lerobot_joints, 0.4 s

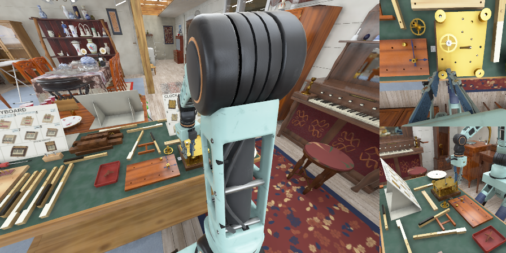R joints -11 10 -20 117 3 54 159, 421 -57 117, 0 -2 -100, 17 -99 2, 24. Torso joints 230. Base. Camera 2 103 602, 76 -30 -58, -37 -93 0
{"j1.pos": -10.9, "j2.pos": 9.5, "j3.pos": -20.2, "j4.pos": 116.9, "j5.pos": 3.0, "j6.pos": 54.0, "j7.pos": 159.4, "grip.pos": 18, "t1.pos": 229.5, "forward.pos": 0.0, "left.pos": 0.0, "turn_left.pos": 0.0}

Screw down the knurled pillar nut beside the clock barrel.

{"j1.pos": -10.9, "j2.pos": 9.5, "j3.pos": -20.3, "j4.pos": 116.8, "j5.pos": 3.1, "j6.pos": 54.0, "j7.pos": 159.3, "grip.pos": 28, "t1.pos": 229.5, "forward.pos": -0.2, "left.pos": 0.0, "turn_left.pos": 0.0}
